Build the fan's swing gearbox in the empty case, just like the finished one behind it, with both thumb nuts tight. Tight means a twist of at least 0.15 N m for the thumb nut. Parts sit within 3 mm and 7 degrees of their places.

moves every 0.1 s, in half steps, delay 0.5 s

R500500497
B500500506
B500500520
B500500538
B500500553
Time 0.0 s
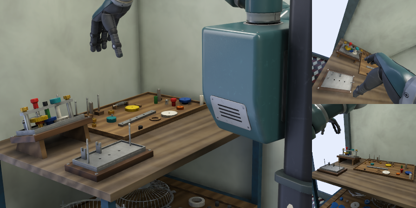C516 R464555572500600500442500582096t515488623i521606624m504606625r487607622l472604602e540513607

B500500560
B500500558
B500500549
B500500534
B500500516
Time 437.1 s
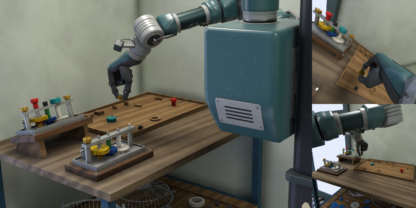C516 R468598624500600500424500565008t516530624i516561625m507544565r490542557l478541552e565533633

R522494415500486500500
R521496422500490500500
R517502432499494499500
R510510450
R502520467
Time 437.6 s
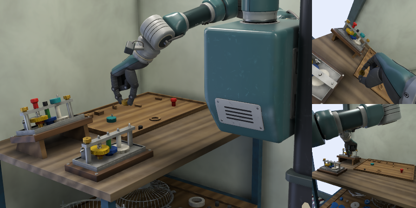C516 R473596602500600501416499554008t516530624i516561625m507544565r490542557l478541552e563531632

R499524483
R498520493
R499510499
hold
R500500497
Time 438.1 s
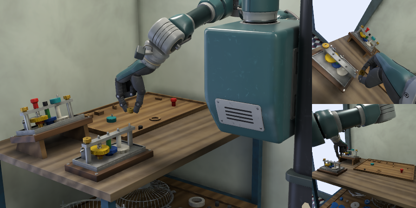C516 R477597585500600500412500548008t516530624i516561625m507544565r490542557l478541552e556529631

hold
hold
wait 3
R500500497
hold
hold
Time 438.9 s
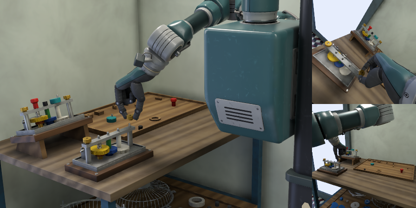C516 R476601584500600500412500548008t516530624i516561625m507544565r490542557l478541552e554531631

hold
R497500497
R494502495
R494504495
R496506496
R498506496
R498504496
R500502497t500507499
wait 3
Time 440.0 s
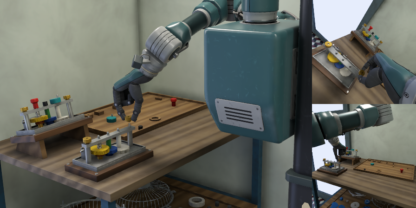C516 R475602583500600500412500548008t516530624i516561625m507544565r490542557l478541552e552532630

hold
R503500497
hold
R503500497
R501500496
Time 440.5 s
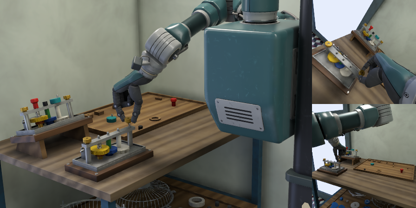C516 R475603583500600500412500548008t515530624i516561625m507544565r490542557l478541552e552533630

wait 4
R500500497
R500502497
R500504497
R500504497
R500504497
hold
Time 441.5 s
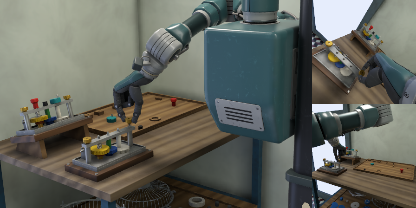C516 R475603583500600500412500548008t515530624i516561625m507544565r490542557l478541552e552533630

R500502497
R500502497
R500502497
R501502499
hold
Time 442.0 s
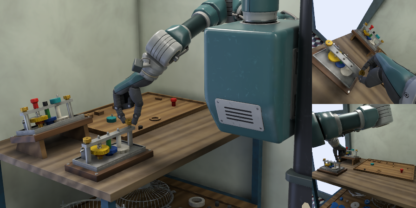C516 R475604583500600500412500548008t515530624i516561625m507544565r490542557l478541552e551533631

R500502497
hold
R501502496
R501502496
R501504496
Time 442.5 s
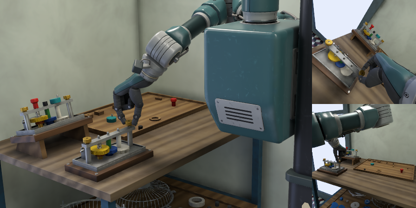C516 R475605583500600500412500548008t515530624i516561625m507544565r490542557l478541552e551534631

R500498497
hold
hold
hold
hold
hold
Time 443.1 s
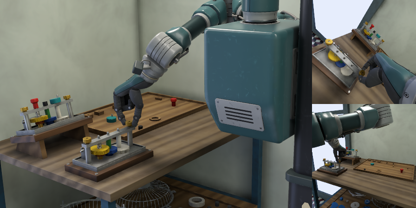C516 R475605583500600500413500548008t515530624i516561625m507544565r490542557l478541552e551534631

Rt501504499i501496499m500500501r500500501l500500501
R500500494t500496500i500504500m500500502r500499502l500500502
Rt498495500i501505500m500500503r500499503
Rt494497500i505503500m500500503l501499502
Rt489501500i510499500m500500503r500500502l501499502
Rt487506500i513494500r500500502
Rt491508500i510493500m500500502
Rt497508500i503492499l500500501
Rt504509499i497491498r500500501l500500501
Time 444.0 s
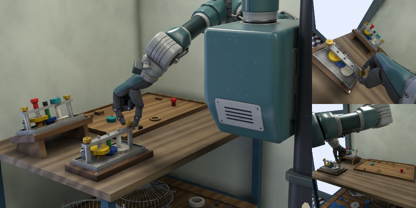C516 R475605583500600500412500548013t514527624i516565625m507544567r490541560l478541554e551534631

Rt507509499i494491498m500500501
Rt508505500i495494499r500500501
Ri496496499
Rt508504499i496496498m500500501l500500501
Rt509504499i496496498
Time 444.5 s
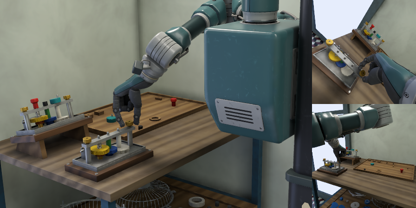C516 R475605583500600500412500548002t501534624i530557625m507544570r490541562l479540556e551534631

Rt510504498i495496497
Rt510505498i494496497
Rt510506498i494495498
Rt509507498i495494498r500500501
Rt508508498
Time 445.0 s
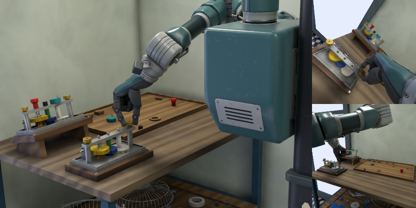C516 R475605583500600500412500548001t504534624i525557626m507544572r490541563l478540557e551534631

Rt503499500i498501500
Rt502496500i499504500
Rt501495500i500505500
Rt497496500i503503500
Rt491500500i509500500
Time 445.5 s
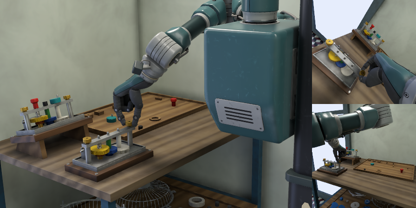C516 R475605583500600500412500548007t513531624i516561626m507544572r490541564l478540558e551534631

Rt486505500i513495500
Rt486508500i512493500
Rt493508499i506492499
Rt501509499i499492498
Rt507509499i495491498
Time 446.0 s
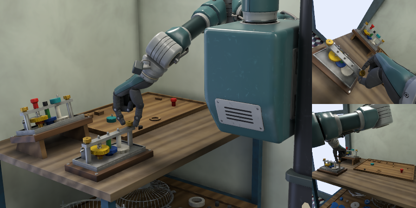C516 R475605583500600500412500548014t514526625i517566626m507544572r490541564l478540558e551534631

Rt509506500i495493499
Rt508504500i496495499
Ri496496498
Rt508504499i495496498
Rt509504499
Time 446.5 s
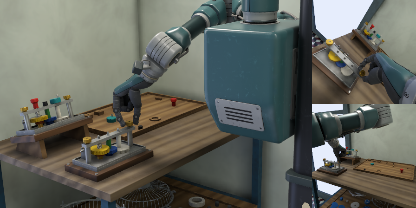C516 R475605583500600500412500548000t501536624i528556625m507544572r490541564l478540558e551534631

R501500499t510505498i495496497
Rt511506498i495495497
Rt510507498i494494498
Rt509507498i496493498
Rt504499500i497500500
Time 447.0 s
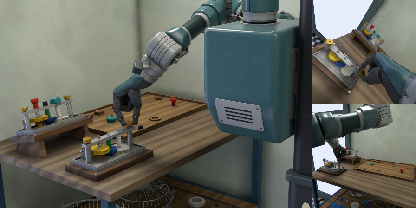C516 R475605583500600500412500548002t505534625i524557626m507544572r490541564l478540558e551534631

Rt502497500i499502500
Rt501495500i499504500
Rt499496500i501504500
Rt493498500i506502500
Rt488503500i512498500
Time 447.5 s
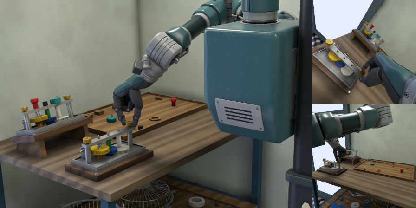C516 R475605583500600500412500548007t514531625i516561626m507544572r490541564l478540558e551534631

Rt486507500i514493500
Rt490508499i509492499
Rt498509499i502492498
Rt505509499i496491498
Rt508509499i494491498
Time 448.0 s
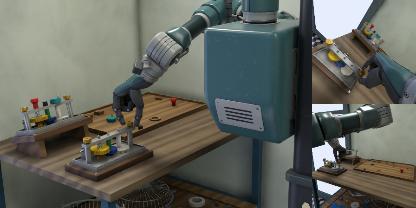C516 R475605583500600500412500548014t512526625i519566626m507544572r490541564l478540558e551534631

Rt508505500i496494499
Rt507504500i496495499
R500500497t508503500i496496498
Rt509504499i495496498
Rt510504498i494496497
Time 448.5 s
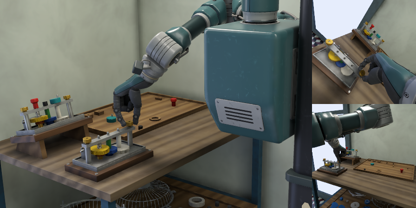C516 R475605583500600500412500548000t502536624i528555625m507544572r490541564l478540558e551534631

Rt510505498i494495497
Rt510506498i494494497
Rt509507498
Rt508508498i498493498
Rt504499500i499502500
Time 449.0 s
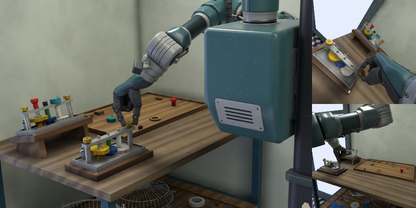C516 R475605583500600500412500548002t505534625i524558626m507544572r490541564l478540558e551534631

Rt503496500i499505500
Rt501495500
Rt495497500i503503500
Rt489501500i510499500
Rt485505500i513495500
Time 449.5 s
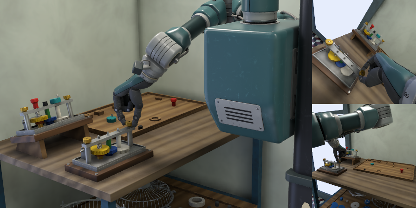C516 R475605583500600500412500548007t514530625i516561625m507544572r490541564l478540558e551534631

Rt488507500i512493500
Rt495508499i504492499
Rt503509499i498491498
Rt507510499i494490498
Rt508506500i495494499
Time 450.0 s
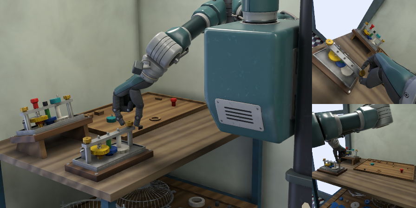C516 R475605583500600500412500548013t509527625i522565626m507544572r490541564l478540558e551534631

Rt507504500
Rt508504499i496496498
Rt509504499i496496498
Rt509504498i495496497
Rt510505498i495495497
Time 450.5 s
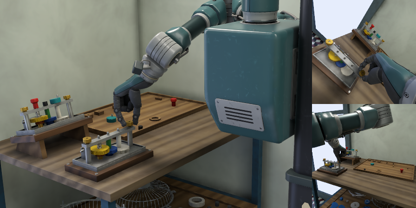C516 R475605583500600500412500548000t502536624i527555625m507544572r490541564l478540558e551534631

Rt510506498i495494497
Rt509507498i495494498
Rt508508498
Rt504499500i497501500
Rt503497500i499503500
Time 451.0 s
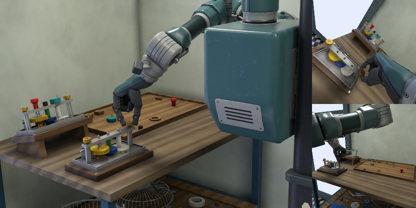C516 R475605583500600500412500548004t507533624i523559625m507544572r490541564l478540558e551534631

Rt502495500i499505500
Rt499496500i502503500
Rt491499500i507501500
Rt486504500i512496500
Rt486507500i513493500
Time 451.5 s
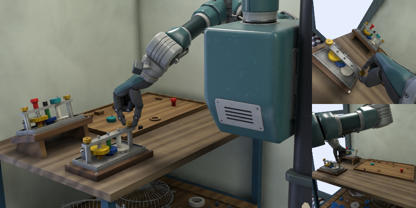C516 R475605583500600500412500548008t514530625i515562626m507544572r490541564l478540558e551534631

Rt492508500i508493500
Rt500509500i501492499
Rt506510499i495491498
Rt508509499i494491498
Rt508504499i496495498
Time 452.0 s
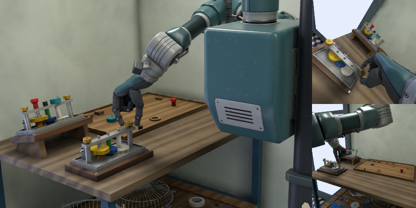C516 R475605583500600500412500548011t505528625i525563626m507544572r490541564l478540558e551534631

hold
Rt509503499i496496498
Rt509504499i495496498
Rt510504499i494496498
Rt510505498i494495497
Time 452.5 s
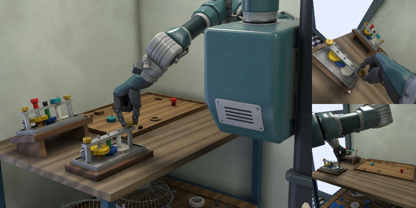C516 R475605583500600500412500548000t502537624i527555626m507544572r490541564l478540558e551534631

Rt510507498i495494497
Rt509508498i496493498
hold
Rt503498500i498502500
Rt502495500i499505500
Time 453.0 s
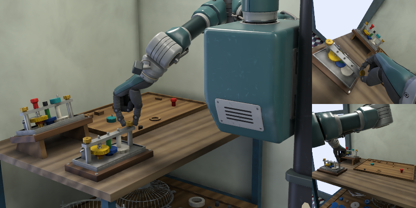C516 R475605583500600500412500548005t508532625i522559626m507544572r490541564l478540558e551534631

Rt500495499i500504499
Rt494497500i505502500
Rt488502500i511498500
Rt485506500i513494500
Rt489508500i510493500
